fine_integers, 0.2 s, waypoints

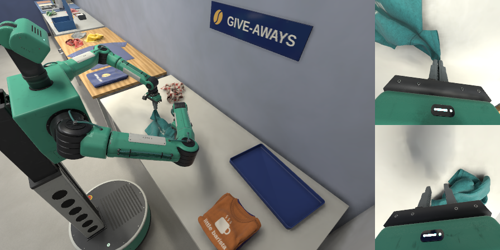R 599 -135 63, 0 0 -100, -98 -19 0, 34. L 602 186 78, 0 1 -100, -19 98 1, 2. Base. Camera 112 -840 950, 44 58 -69, 79 -61 0
59891,-13485,6300,24188,-20019,-17,3367,60187,18645,7761,-2923,31254,147,184,0,0,0

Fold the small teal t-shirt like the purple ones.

59351,-13988,8668,24194,-20026,-10,3366,60177,18637,7763,-2931,31252,152,0,-7,5,0
